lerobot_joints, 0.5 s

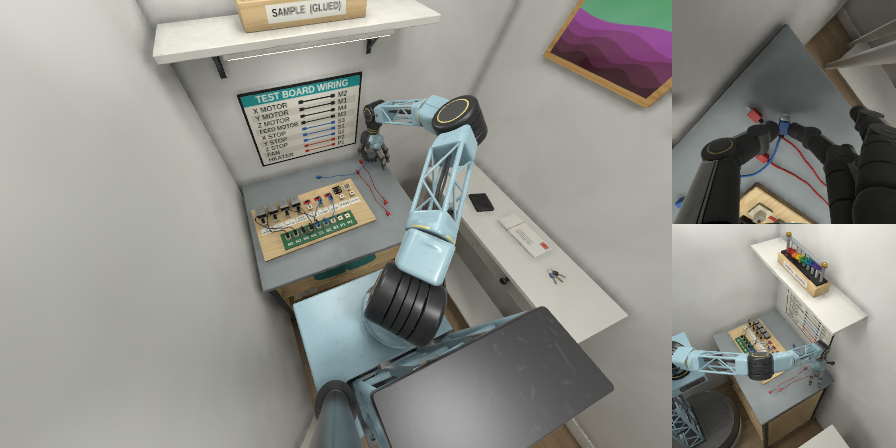R joints 50 73 52 70 118 -61 -35, 834 -351 55, 4 -5 -100, -73 -68 1, 9, tips 0 -18 175, 30 95 176, 0 14 178, -30 94 176. Torso joints 613. Base. Camera 5 177 900, 50 -20 -84, -37 -93 0
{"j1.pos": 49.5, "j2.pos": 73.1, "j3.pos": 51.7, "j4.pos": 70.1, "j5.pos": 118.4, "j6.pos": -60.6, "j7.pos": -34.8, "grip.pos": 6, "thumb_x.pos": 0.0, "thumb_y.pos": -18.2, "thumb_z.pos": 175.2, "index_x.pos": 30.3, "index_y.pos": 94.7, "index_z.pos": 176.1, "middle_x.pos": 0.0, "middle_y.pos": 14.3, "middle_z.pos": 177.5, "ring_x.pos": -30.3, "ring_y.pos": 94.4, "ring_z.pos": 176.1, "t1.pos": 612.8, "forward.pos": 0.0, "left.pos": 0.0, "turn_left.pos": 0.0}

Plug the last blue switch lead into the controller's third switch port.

{"j1.pos": 52.6, "j2.pos": 75.1, "j3.pos": 54.3, "j4.pos": 69.1, "j5.pos": 116.3, "j6.pos": -60.9, "j7.pos": -54.6, "grip.pos": 0, "thumb_x.pos": 0.0, "thumb_y.pos": -2.7, "thumb_z.pos": 168.7, "index_x.pos": 30.3, "index_y.pos": 94.3, "index_z.pos": 176.2, "middle_x.pos": 0.0, "middle_y.pos": -9.9, "middle_z.pos": 165.8, "ring_x.pos": -30.3, "ring_y.pos": 94.2, "ring_z.pos": 176.2, "t1.pos": 612.8, "forward.pos": 0.1, "left.pos": -0.1, "turn_left.pos": 0.0}
